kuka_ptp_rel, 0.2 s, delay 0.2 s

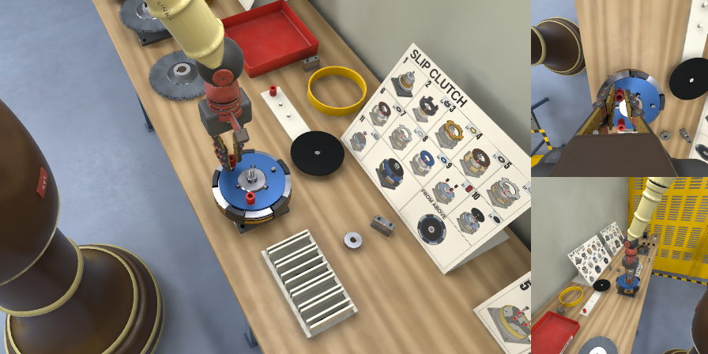R joints -5 38 26 93 0 23 -106, 591 44 143, 0 0 -100, 94 35 0, 18. Torso joints 416. Base. Camera 609 -535 962, 5 53 -84, 99 -10 0

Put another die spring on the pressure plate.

PTP_REL {A1 0.09, A2 0.17, A3 0.07, A4 -0.08, A5 0.00, A6 -0.15, A7 -0.08}
GRIP(13.2)
